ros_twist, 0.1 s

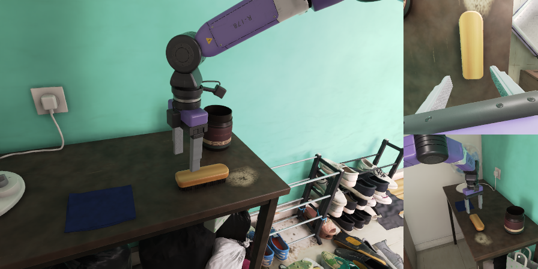R 723 -344 93, 0 -1 -100, -83 56 -1, 76. Camera 496 119 443, 33 -81 -48, -92 -40 4

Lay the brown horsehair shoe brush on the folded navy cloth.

twist: {linear: {x: -0.103, y: -0.070, z: -0.059}, angular: {x: 0.01, y: -0.01, z: -0.37}}
gripper: {position: 0.076}
